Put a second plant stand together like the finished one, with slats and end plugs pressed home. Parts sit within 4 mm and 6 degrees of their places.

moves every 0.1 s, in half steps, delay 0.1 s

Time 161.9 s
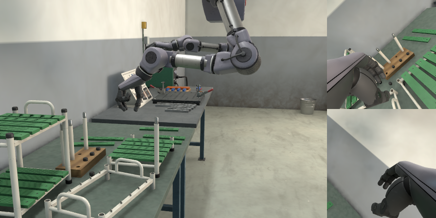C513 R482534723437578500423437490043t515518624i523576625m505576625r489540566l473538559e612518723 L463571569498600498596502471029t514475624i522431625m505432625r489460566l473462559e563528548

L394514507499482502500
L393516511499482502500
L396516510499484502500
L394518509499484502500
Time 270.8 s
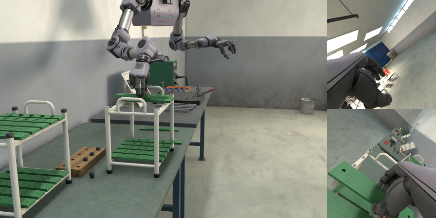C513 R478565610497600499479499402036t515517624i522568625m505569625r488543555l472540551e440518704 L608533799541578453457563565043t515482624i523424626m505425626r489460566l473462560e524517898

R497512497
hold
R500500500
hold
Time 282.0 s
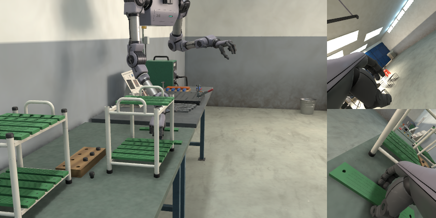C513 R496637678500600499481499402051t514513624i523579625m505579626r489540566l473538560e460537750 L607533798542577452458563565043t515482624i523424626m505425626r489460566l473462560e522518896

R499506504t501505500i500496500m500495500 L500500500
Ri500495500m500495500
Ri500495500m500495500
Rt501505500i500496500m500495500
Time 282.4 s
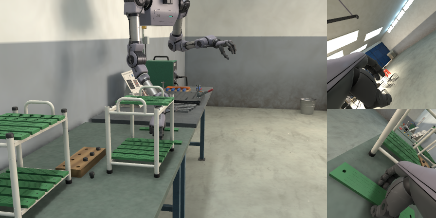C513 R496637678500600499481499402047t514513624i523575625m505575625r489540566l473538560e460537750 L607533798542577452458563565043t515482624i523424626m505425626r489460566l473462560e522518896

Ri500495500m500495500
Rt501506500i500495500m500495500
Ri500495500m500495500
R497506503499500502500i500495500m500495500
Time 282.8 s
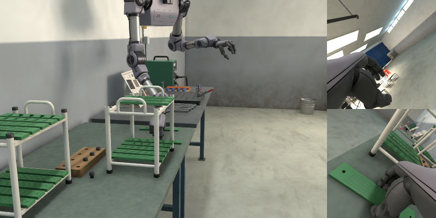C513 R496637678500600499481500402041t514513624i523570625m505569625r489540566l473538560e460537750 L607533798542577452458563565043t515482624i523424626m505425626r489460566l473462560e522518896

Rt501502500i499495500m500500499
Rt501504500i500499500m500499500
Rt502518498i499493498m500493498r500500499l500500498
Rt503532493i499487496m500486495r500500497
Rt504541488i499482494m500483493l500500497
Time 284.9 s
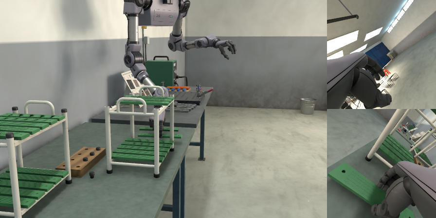C513 R496628678499600499481499402037t513515624i522567625m505567626r488543556l472540551e455537755 L607533798542577452458563565043t515482624i523424626m505425626r489460566l473462560e522518896

R500442500
R500426500t502522496i499490497
R500414500
R500402500
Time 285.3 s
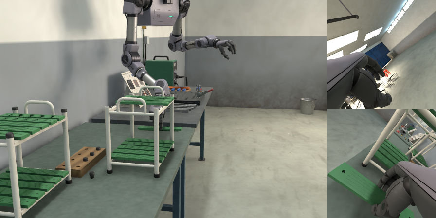C513 R496615678500600499481499402037t513515624i522567625m505567626r488543556l472540551e449537760 L607533798542577452458563565043t515482624i523424626m505425626r489460566l473462560e522518896

R503394499
R503394499
R503392499
R500394500
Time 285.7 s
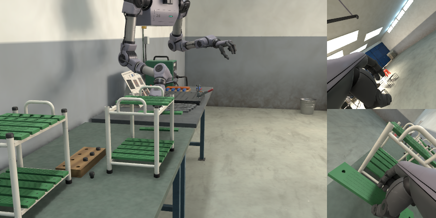C513 R496592678500600499481499402037t513515624i522567625m505567626r488543556l472540551e446536763 L607533798542577452458563565043t515482624i523424626m505425626r489460566l473462560e522518896

R500392500
R499390496
R499392489
R495404469
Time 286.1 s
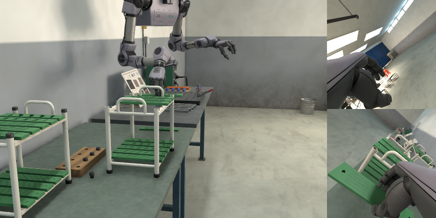C513 R496570678500600499481499402037t513515624i522567625m505567626r488543556l472540551e446536761 L607533798542577452458563565043t515482624i523424626m505425626r489460566l473462560e522518896

R488420441
R479446417
R476470401499502502500
R473490396
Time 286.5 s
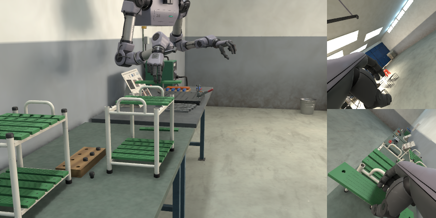C513 R493555665499600499481499402037t513515624i522567625m505567626r488543556l472540551e439533738 L607533798541577452458563565043t515482624i523424626m505425626r489460566l473462560e522518896

R474498394499500502500
R473498396
R474500394
R474500394497500501500
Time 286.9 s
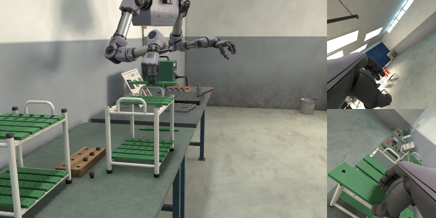C513 R487555643498600500480499402037t513515624i522567625m505567626r488543556l472540551e431523718 L607533798541577452458563565043t515482624i523424626m505425626r489460566l473462560e522518896

R474500394
R474500394
R475500397497502501500
R475502397
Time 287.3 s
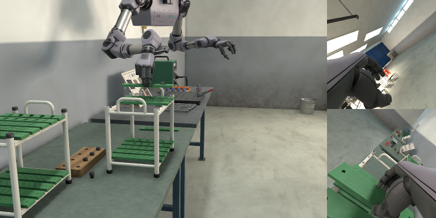C513 R481555621497600499480499402037t513515624i522567625m505567626r488543556l472540551e434517705 L607533798542577452458563565043t515482624i523424626m505425626r489460566l473462560e522518896

R476504395
R476516406
R481538424
R490556455
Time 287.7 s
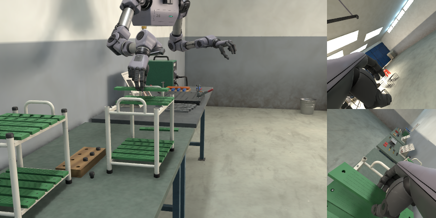C513 R476557600497600499479499402037t513515624i522567625m505567626r488543556l472540551e445512697 L607533798542577452458563565043t515482624i523424626m505425626r489460566l473462560e522518896

R498562480497498503500
R501546496
R504526501t503522496m500488495
R502508501
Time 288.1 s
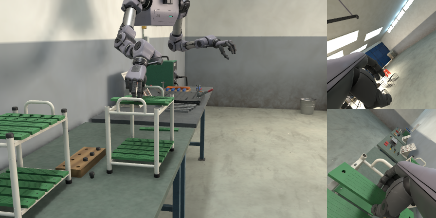C513 R475567595496600499480498402037t513515624i522567625m505567626r488543556l472540551e451513697 L607533798542577452458563565043t515482624i523424626m505425626r489460566l473462560e522518896

R502502501500500500500
Rt502524495
Ri499489497
R500502500501500498500m500488495
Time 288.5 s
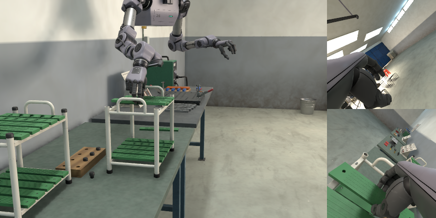C513 R475567595496600498480498402036t514515624i522567625m505566625r488543556l472540551e451513697 L607533798542577452458563565043t515482624i523424626m505425626r489460566l473462560e522518896

R498504499501500496500
R496508499501500496500
R498514499
R499514502
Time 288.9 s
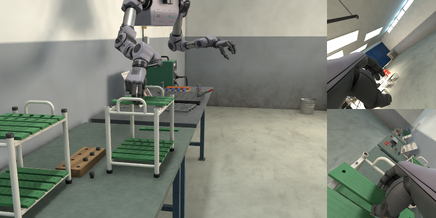C513 R475569595498600499480499402036t514515624i522567625m505566625r488543556l472540551e451513696 L607533798542577452458563565043t515482624i523424626m505425626r489460566l473462560e522518896

hold
R500502500
hold
hold
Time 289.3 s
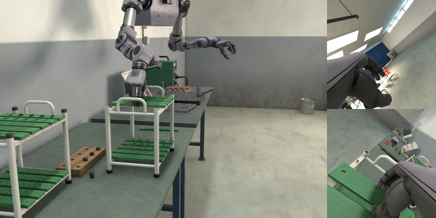C513 R475570595498600499480499402036t514515624i522567625m505566625r488543556l472540551e452514697 L607533798542577452458563565043t515482624i523424626m505425626r489460566l473462560e522518896

Rt501512499i500495499m500494498
Rt501500500i500499500m500499500
Rt500499500i500501500m500501500
hold
Rt500499500i500501500m500501500
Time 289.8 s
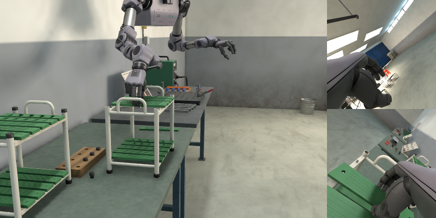C513 R475570595498600499480499402039t514514624i522568626m505568626r488543556l472540551e452514697 L607533798542577452458563565043t515482624i523424626m505425626r489460566l473462560e522518896

Ri500501500
Rt500495500i500503500m500503500
hold
Rt500494500
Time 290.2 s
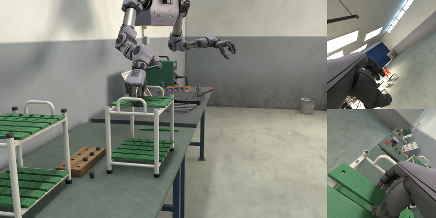C513 R475570595498600499480499402043t514513624i523571626m505571626r488543556l472540551e452514697 L607533798542577452458563565043t515482624i523424626m505425626r489460566l473462560e522518896

Rt500494500
R500494500
R499482502
R499478502t501510499i500496499m500496498r500497510l501497508
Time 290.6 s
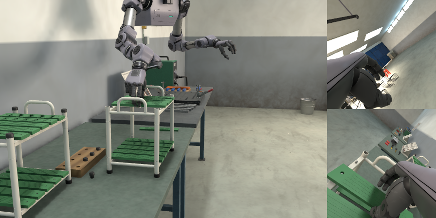C513 R475569595498600499480499402047t514509624i523572626m505571626r488543556l472540551e451513697 L607533798542577452458563565043t515482624i523424626m505425626r489460566l473462560e522518896

R499484504503500499500t502524497i499492498m500492497r500497508l501498506
R499490504t503533493i499486496m500486495r500499503l500500502
R499492504t500498501i500502501m500502502r500500503l500500503
R501494504501500498500t499490503i500504502m500504503
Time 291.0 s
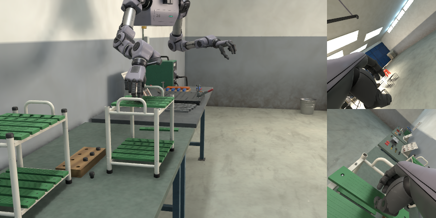C513 R475566596499600500480500402013t516534621i522562623m505561623r489541563l473538556e449513697 L607533798542577452458563565043t515482624i523424626m505425626r489460566l473462560e522518896

R501494504t499491503
Rt500504500i500498500m500498500
Rt500507500
R500502500t501512498i500495499m500494498r500500499l500500499
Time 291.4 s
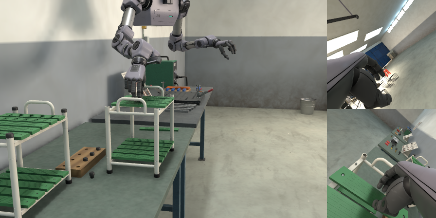C513 R475565597500600500480500402023t515527624i522565625m505565625r489540566l473538559e447513697 L607533798542577452458563565043t515482624i523424626m505425626r489460566l473462560e522518896

R500504500t500500501i500499500m500499500r500500501l500500501
R500506500t500501501i500497501m500497501r500500501l500500501
R500506500t499501501i500497501m500497501
R500506500t500505500i500495500m500495500
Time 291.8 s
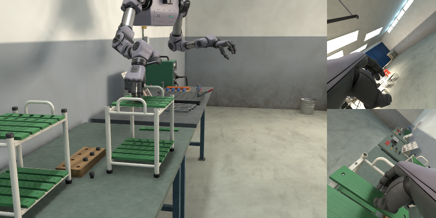C513 R475566597500600500480500402015t515531625i522562626m505561626r489540566l473538560e448513697 L607533798542577452458563565043t515482624i523424626m505425626r489460566l473462560e522518896

R500508500t500506500i499494500m500495500
R499510502t500505500i499494500m500495500
R501514503t500505500i499494500m500495500
R501518504t500505500i499494500m500495500
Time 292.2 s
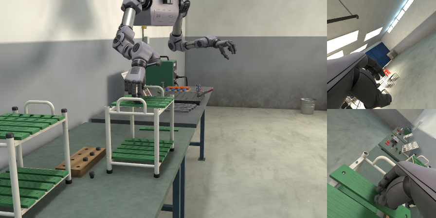C513 R475568597500600500480500402003t515537625i521555626m505555625r489540566l473538560e448514697 L607533798542577452458563565043t515482624i523424626m505425626r489460566l473462560e522518896

R501524504t500506500m500496500
R498528508t502514495i499492497m500494497r500500499l500500499
Rt504527489i499486494m500488494r500500497l500500497
R497520510502500501500t506534482i499483491m500484491
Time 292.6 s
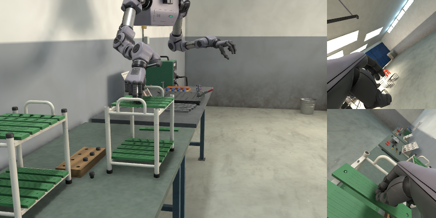C513 R475569597500600499480499402000t513542624i521550625m505549624r489540565l473538559e449514698 L607533798542577452458563565043t515482624i523424626m505425626r489460566l473462560e522518896

R496506505t508540477i498480489m500482489r500500497l500500497
R497492503t507536479i499482490m500485490r500500497l500500498
R498478499t506533481i499483491m500486491r500500497l500500498
R499474496t506530483i499483492m500487492r500500497l500500498
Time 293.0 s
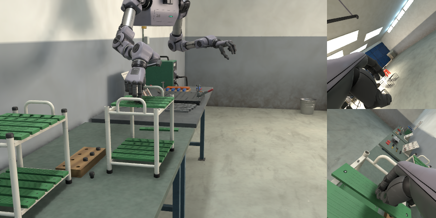C513 R475567597500600500480500402000t514545623i521550625m505548624r489540561l473538556e447514697 L607533798542577452458563565043t515482624i523424626m505425626r489460566l473462560e522518896

Rt506531482m500486491r500501497l500500498
Rt506530484m500487492l500501498
Rt505528485i499484492m500488492r500501498
Rt505527486m500488493r500501499l500501499
Ri499484493l500501499
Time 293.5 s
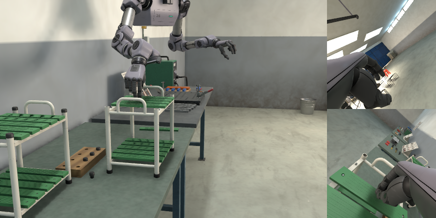C513 R475565597500600500480500402000t514545623i521551625m505549624r488542557l472539552e447513697 L607533798542577452458563565043t515482624i523424626m505425626r489460566l473462560e522518896

Rr500501498l500501498
Rt504519490i499489495m500492495
Rt503511495i499494497m500496498r500501498l500501498
Rt502506497i500497499m500499500r500501498l500501498
Rt501501499i500499500m500502501r500501498l500501498
R500490500t501501499i500499500r500500501l500500501
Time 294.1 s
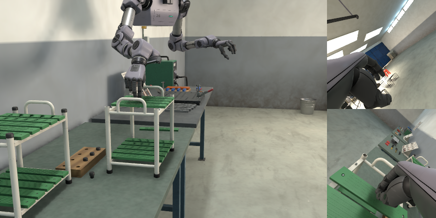C513 R475565597500600500480500402000t514543623i521552626m505550625r488544555l472540550e447513697 L607533798542577452458563565043t515482624i523424626m505425626r489460566l473462560e522518896

R500478500t501501499i500499500r500499503l500499502
R500472500t501496500i500505501m500506501r500498504l500499503
R500476500t500483501i501516502m500518502r500499505l501498505
R500486500t500473501i502524501m500524501r500499505l501498507
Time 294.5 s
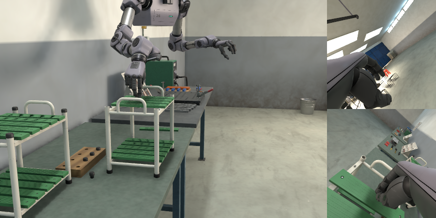C513 R475561597500600500480500402000t515540623i521553626m505554626r488542558l472540552e445512696 L607533798542577452458563565043t515482624i523424626m505425626r489460566l473462560e522518896

Rt500476500i502526499m500522499r500499506
Rr500499505l500500504
Rt500495500r500499504l500500502
Ri500502499m500502500
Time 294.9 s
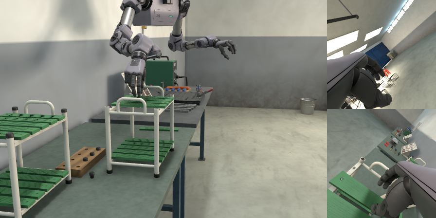C513 R475560597500600500480500402051t515514624i523579626m505579625r489541565l473538559e445512696 L607533798542577452458563565043t515482624i523424626m505425626r489460566l473462560e522518896

hold
Rt500501500 B496496508
Ri500499500m500499500 B487487524
B477477543
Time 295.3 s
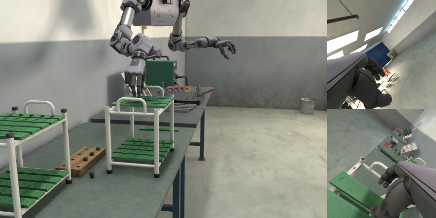C513 R477560597500600500482500402052t515513624i523580625m505580625r489540566l473538560e445512694 L606533800542577453457563564043t515482624i523424626m505425626r489460566l473462560e517518897

B471471554
B470470556
B475474548
B482482534
